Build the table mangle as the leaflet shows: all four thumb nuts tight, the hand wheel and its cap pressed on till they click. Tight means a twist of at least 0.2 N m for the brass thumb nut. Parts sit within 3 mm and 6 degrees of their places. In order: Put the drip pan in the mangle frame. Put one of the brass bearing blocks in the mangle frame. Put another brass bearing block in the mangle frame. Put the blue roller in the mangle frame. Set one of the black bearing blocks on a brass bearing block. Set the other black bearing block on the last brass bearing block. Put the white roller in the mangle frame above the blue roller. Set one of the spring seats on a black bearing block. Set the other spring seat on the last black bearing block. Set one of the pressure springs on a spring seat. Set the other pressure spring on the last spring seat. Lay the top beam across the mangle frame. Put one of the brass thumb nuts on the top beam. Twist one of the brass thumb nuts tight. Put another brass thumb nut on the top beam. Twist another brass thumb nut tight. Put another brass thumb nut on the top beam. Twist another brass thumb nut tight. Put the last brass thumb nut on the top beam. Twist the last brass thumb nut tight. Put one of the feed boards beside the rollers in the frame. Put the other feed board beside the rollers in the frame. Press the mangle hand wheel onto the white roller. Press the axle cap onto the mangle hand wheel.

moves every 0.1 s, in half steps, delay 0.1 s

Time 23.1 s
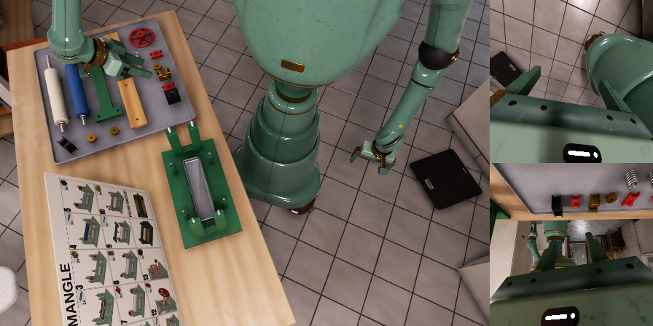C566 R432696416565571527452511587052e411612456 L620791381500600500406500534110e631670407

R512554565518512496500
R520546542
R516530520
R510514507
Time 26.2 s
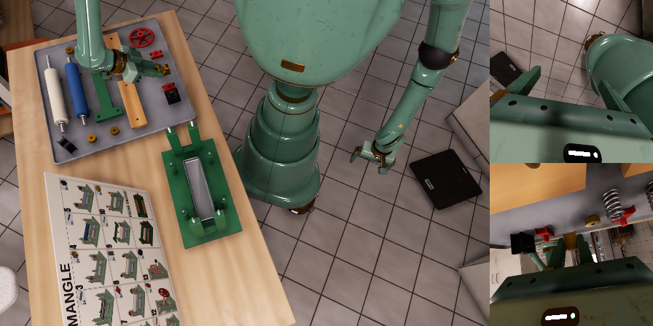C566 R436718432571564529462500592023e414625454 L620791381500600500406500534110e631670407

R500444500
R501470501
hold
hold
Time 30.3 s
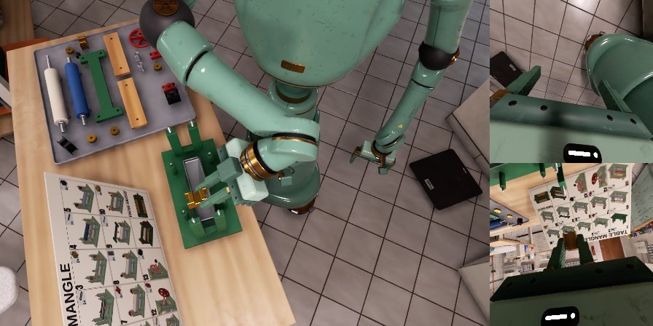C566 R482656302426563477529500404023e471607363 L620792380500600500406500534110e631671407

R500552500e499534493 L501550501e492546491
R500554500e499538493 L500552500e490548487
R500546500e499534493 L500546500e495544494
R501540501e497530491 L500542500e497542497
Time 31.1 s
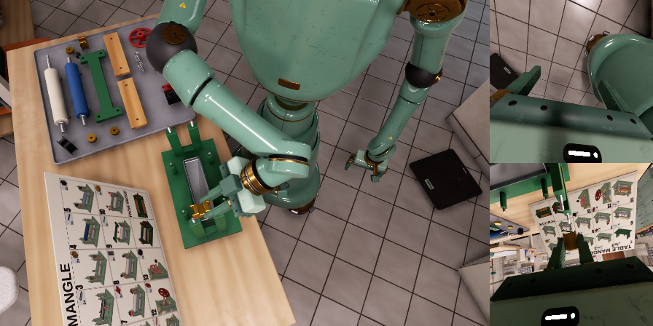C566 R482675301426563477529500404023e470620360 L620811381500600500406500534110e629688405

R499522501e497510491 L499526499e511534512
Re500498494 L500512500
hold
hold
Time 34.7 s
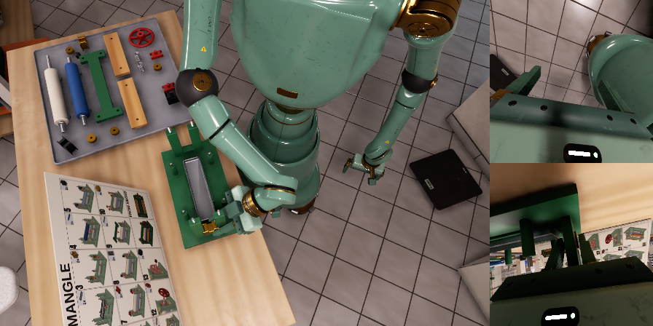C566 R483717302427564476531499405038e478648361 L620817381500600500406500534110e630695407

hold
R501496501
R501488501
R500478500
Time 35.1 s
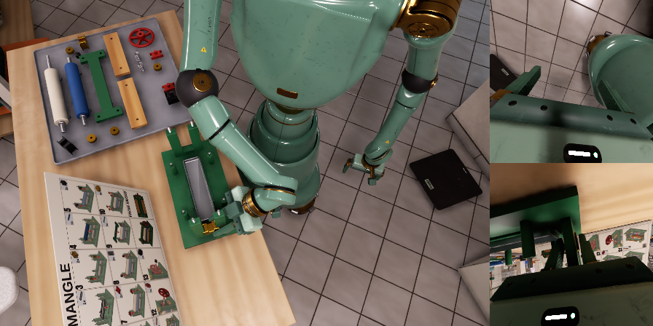C566 R483717302427564477530500405029e478648361 L620816381500600500406500534110e630695407

R499466499
R499454501
R499440501
R500432500
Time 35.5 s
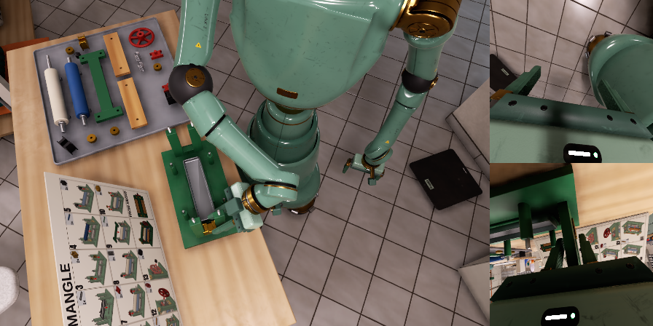C566 R483711302427564476531500405029e475644360 L620816381500600500406500534110e630695407

R500422500e486442491
R499416501
R499410501
R493416504500502500500
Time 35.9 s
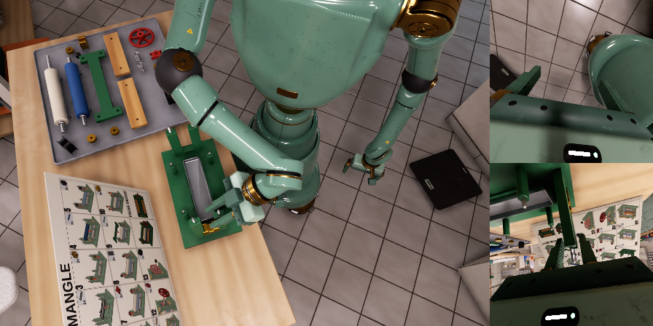C566 R483693302427564476531499405029e471632358 L620816380500600500406500534110e630695407

R467442529501508499500
R435474559502514496523
R410496580500522494500
R401508591500530492500
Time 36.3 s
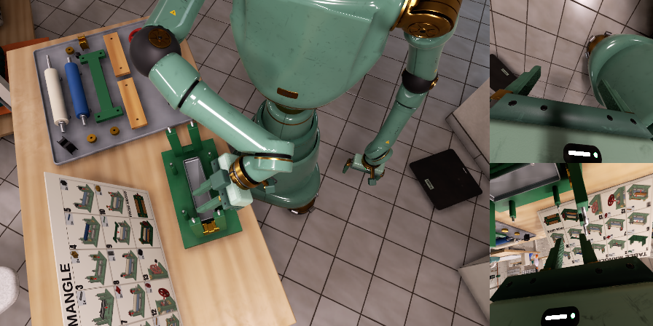C566 R474683310428566480525499403046e462621360 L620817380500600500406500534110e630695407

R400516595502536490500
R400518598503538492500
R401520596503538494500e415492553
R401520596503540494500
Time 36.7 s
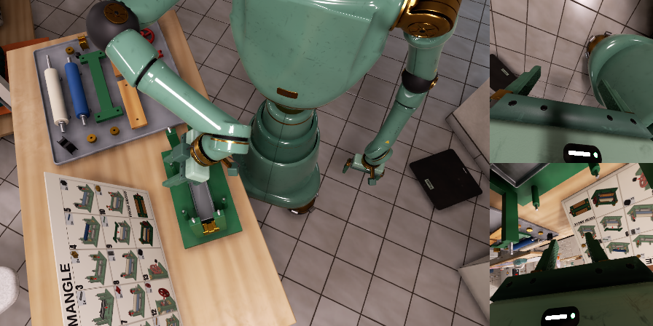C566 R454686330429570497502498400052e444615369 L620816380500600500406500534110e630695407

R401522596503542494500
R403522595503542494500
R403524595503542497500
R403524595504544499500
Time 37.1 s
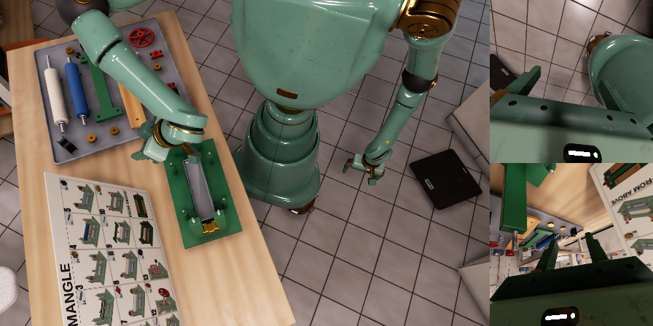C566 R435690350434573517474499404052e428614382 L620816381500600500406500534110e630695407

R403524595504544502500e441514580
R404524596504542502500e442532590
R404524596506540503500e449534592
R404526594505540506500e461530584 L500500500
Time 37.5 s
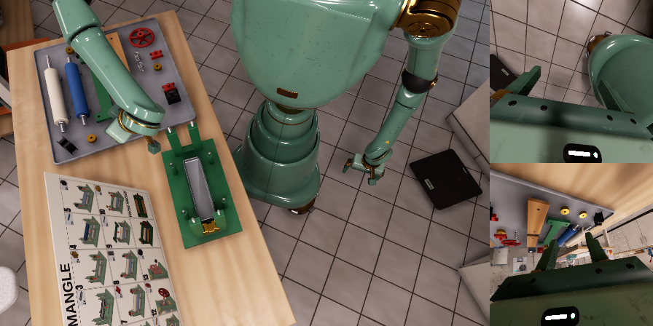C566 R417694367442573536449501414052e415618400 L620816380500600500406500534110e630695406

R407526591505538506500e469532581
R407526591505536506500e477532574
R407526591507534507500e484524565
R408530589505532509500
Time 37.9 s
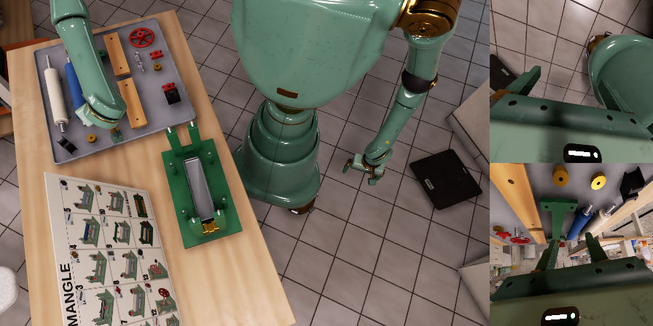C566 R396701389453569555425502434052e409624417 L620817380500600500406500534110e630695406

R419528577505526509500
R430528566504520507500e496526537
R451526547503512503500e498524524
R467524529501504501500
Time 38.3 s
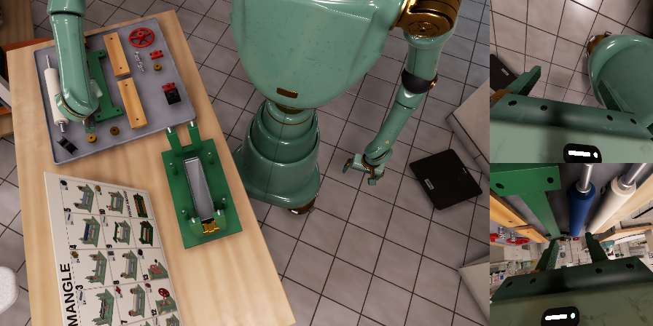C566 R380707405461564566414501449052e407629427 L620817380500600500406500534110e630695406

R484514512
hold
hold
hold
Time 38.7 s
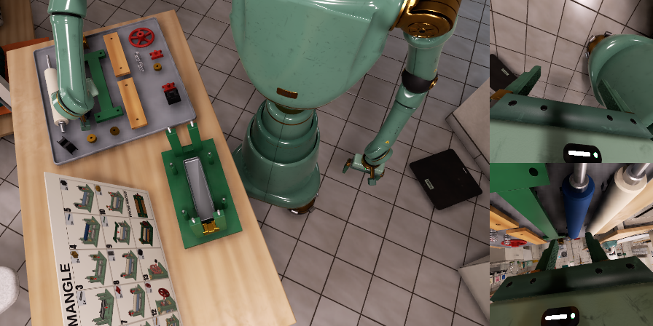C566 R377709408461564566414501449052e407631429 L620816380500600500406500534110e630695407

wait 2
B498498499
B494494494
B487487487
B481480480
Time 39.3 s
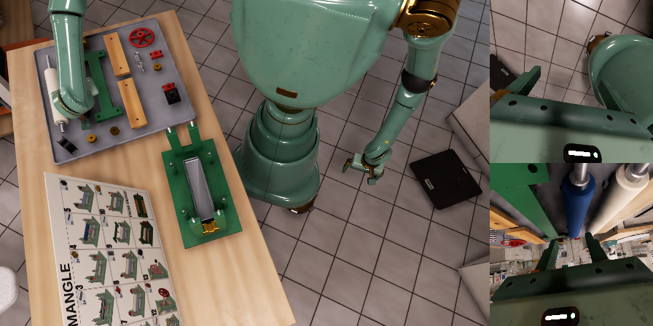C566 R376709410462564567414501449052e407631431 L619817381500600500406500535110e629695407

B476476475
B473473471
B471472470
B472472471
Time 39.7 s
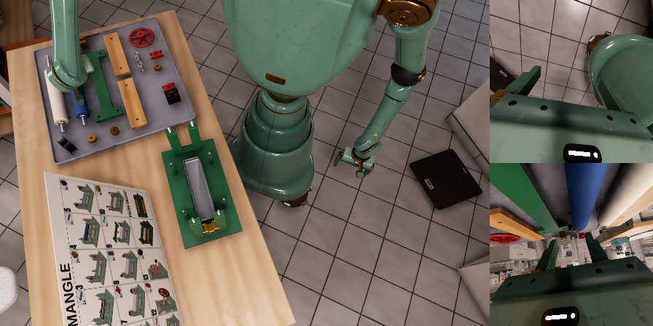C566 R370709434466564569410501455052e402631453 L610816388500600500409500541110e622695414

B475475474
B479479478
B485485485
B493492492
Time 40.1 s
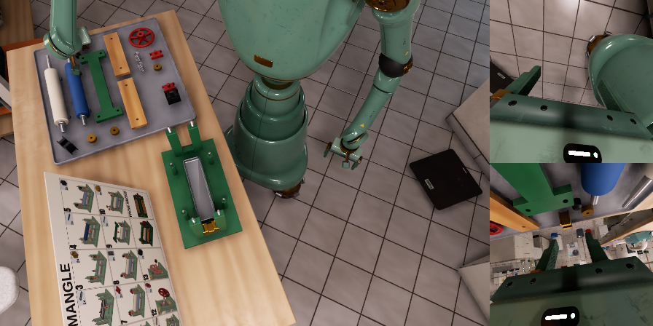C566 R365710461472564571407501462052e398631477 L601816397500600500412500548110e615695421

hold
hold
hold
hold
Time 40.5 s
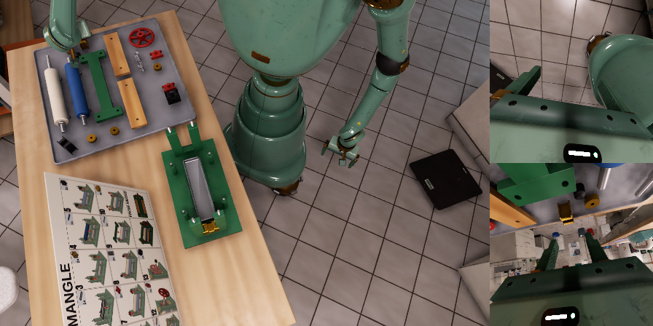C566 R364709465473564572407501464052e398631481 L599817399500600500413500549110e614695423

hold
hold
R503510500499500501481
R501524501500500503500
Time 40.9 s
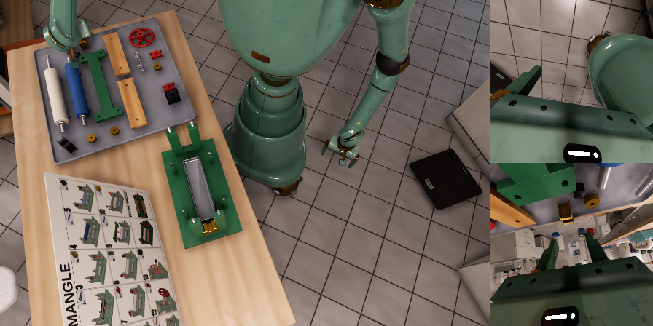C566 R364709465473564572407501464052e398631481 L599817399500600500413500549110e614695423

R501540501500500503500
R500550500
R500548500
R500540500
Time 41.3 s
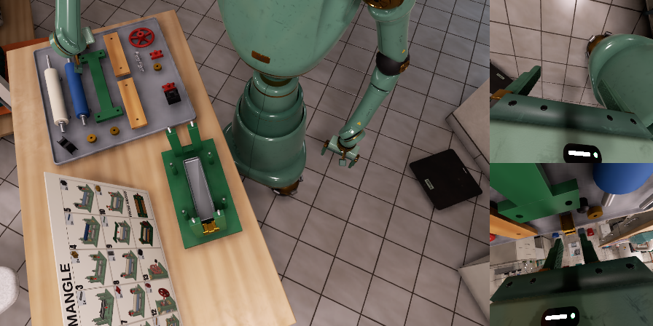C566 R364717465472564572407499464033e398635478 L599816399500600500413500549110e614695423

R501530501
R503520500
R500510500
hold
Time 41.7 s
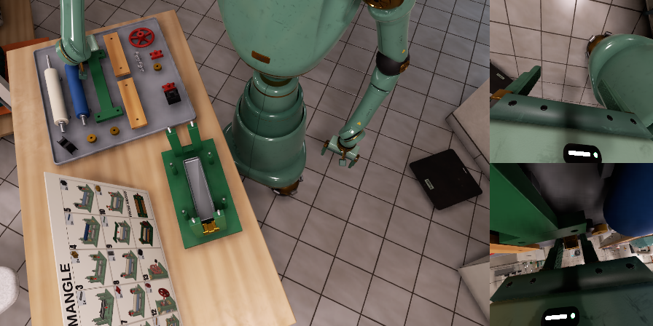C566 R364724466472564572407499464033e398638475 L599816399500600500413500549110e614695423

hold
hold
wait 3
R501498501
hold
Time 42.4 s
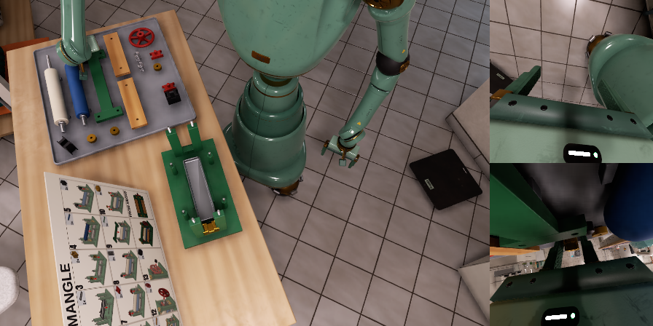C566 R364724466472564571407499464033e398639475 L599816399500600500413500549110e614695423

hold
hold
R500500500500500500467
hold
hold
